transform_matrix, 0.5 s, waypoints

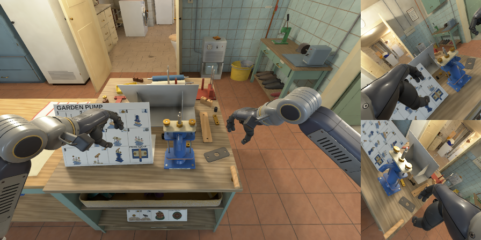R 513 -202 275, 0 1 -100, 90 44 1, 50, tips 15 15 124, 24 80 126, 7 79 125, -10 40 66, -22 39 59. L 460 205 333, 25 -18 -95, -92 26 -29, 46, tips 15 -16 124, 24 -77 126, 6 -77 125, -10 -40 66, -21 -39 59. Base. Head 0 43. Camera 116 0 716, 73 0 -68, 0 -100 0
right matrix: -0.437 0.899 0.003 0.513 0.899 0.437 0.013 -0.202 0.010 0.008 -1.000 0.275; gripper: 0.050; thumb: 0.015 0.015 0.124; index: 0.024 0.080 0.126; middle: 0.007 0.079 0.125; ring: -0.010 0.040 0.066; little: -0.022 0.039 0.059
left matrix: -0.304 -0.919 0.252 0.460 -0.947 0.263 -0.183 0.205 0.102 -0.294 -0.950 0.333; gripper: 0.046; thumb: 0.015 -0.016 0.124; index: 0.024 -0.077 0.126; middle: 0.006 -0.077 0.125; ring: -0.010 -0.040 0.066; little: -0.021 -0.039 0.059
base: 0.000 0.000 0.000
head: 0.001 0.750

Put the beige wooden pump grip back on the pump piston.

right matrix: -0.849 0.529 0.003 0.503 0.529 0.849 0.008 -0.214 0.001 0.008 -1.000 0.217; ring: -0.010 0.040 0.065; little: -0.021 0.039 0.060
left matrix: -0.304 -0.919 0.252 0.459 -0.947 0.263 -0.184 0.205 0.103 -0.295 -0.950 0.333; ring: -0.010 -0.040 0.065; little: -0.021 -0.040 0.059
